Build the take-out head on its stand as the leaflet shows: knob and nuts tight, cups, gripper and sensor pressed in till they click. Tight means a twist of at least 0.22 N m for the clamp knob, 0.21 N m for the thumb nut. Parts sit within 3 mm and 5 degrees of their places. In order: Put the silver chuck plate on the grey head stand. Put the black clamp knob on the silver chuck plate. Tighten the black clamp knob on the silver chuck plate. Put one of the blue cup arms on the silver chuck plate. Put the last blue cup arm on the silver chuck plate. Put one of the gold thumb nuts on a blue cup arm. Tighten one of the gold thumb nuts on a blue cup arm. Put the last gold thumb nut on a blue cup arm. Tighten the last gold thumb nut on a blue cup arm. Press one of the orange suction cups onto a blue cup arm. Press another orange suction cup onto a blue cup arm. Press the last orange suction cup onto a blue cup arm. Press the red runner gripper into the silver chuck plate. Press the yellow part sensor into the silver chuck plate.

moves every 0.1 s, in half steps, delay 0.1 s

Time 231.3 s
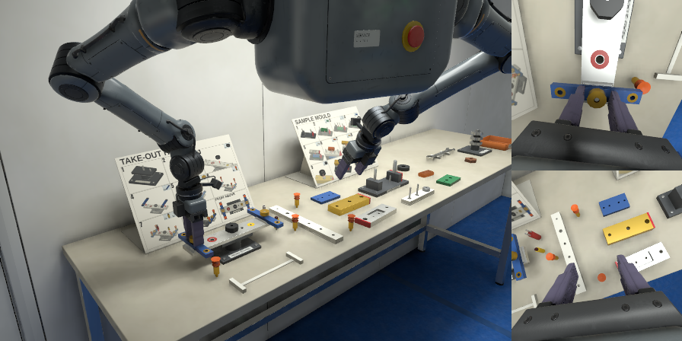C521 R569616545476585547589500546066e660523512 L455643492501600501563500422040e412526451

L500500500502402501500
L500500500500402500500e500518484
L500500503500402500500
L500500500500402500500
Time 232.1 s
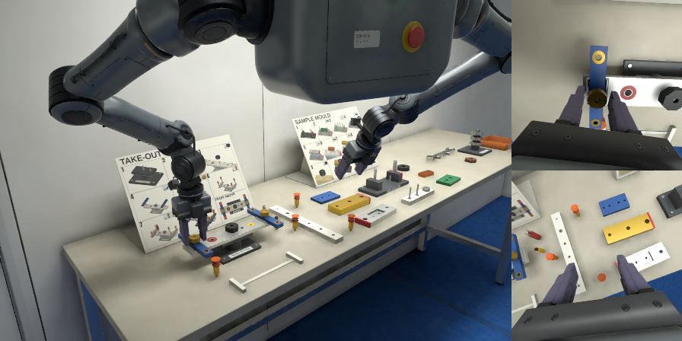C521 R569616545476585547589500546066e660523512 L455644492499600501580500560040e413537443

L500500500500402500500e506516490
L500500500500402500500
L500500500500402500500
L500502497499402502500
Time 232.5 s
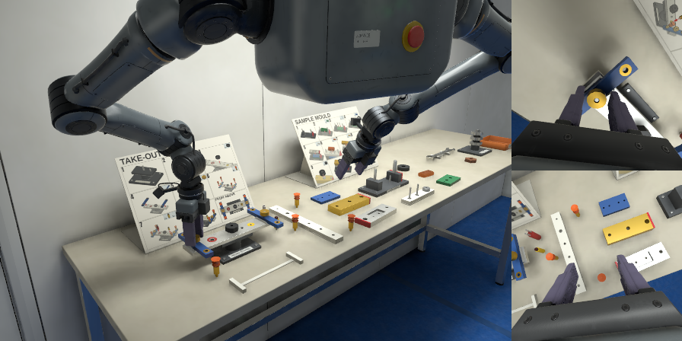C521 R569616545476585547589500546066e660523512 L455643492499600500517500599040e414541440

L500500500500402500500
L502500501500402500500
L500500500500408500500e506514492
L502500501500444500500
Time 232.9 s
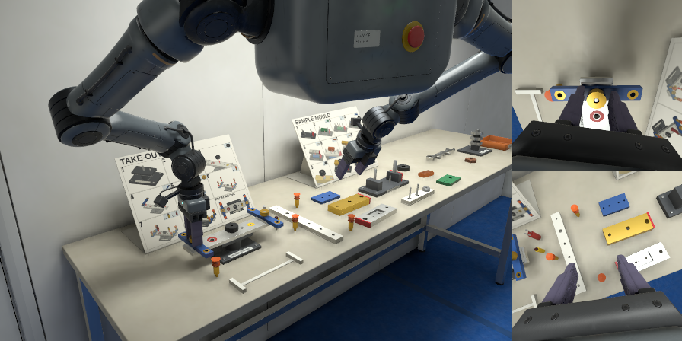C521 R569616545476585547589500546066e660523512 L454644492499600499445500583040e416545436

L500500500500482500500
L500500500
L500500500500500500460
L500500500
